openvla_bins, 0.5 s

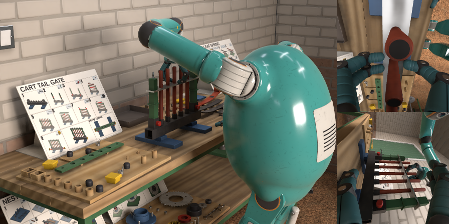R 234 -15 2076, -75 -3 -66, 28 -92 -28, 126, tips 0 -75 146, 12 74 147, -12 74 147. L 24 -119 2018, 1 96 28, 82 16 -56, 31, tips 0 26 130, 12 -22 132, -12 -22 131. Base. Camera 1523, -1 -96 -28

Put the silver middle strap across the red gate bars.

128 128 128 128 128 128 255 128 128 128 128 128 128 128 128 128 128 134 130 128 128 128 32 128 128 128 128 128 128 128 128 128 128 128 128
